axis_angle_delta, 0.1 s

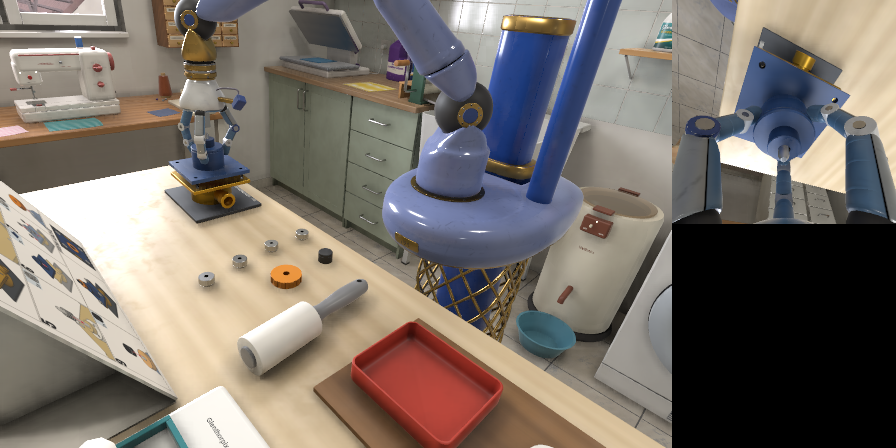R 449 -347 115, 0 0 -100, 99 -12 0, 57, tips 0 -36 146, 32 18 146, -32 18 146. Base. Camera 801 448 410, -60 -64 -48, -75 65 6

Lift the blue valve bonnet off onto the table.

position: 0.0 0.0 0.5; gripper: 4.3; thumb: 0.0 2.6 -1.0; index: -3.4 -1.8 -1.7; middle: 3.4 -1.9 -1.7
base: 0.0 0.0 0.0
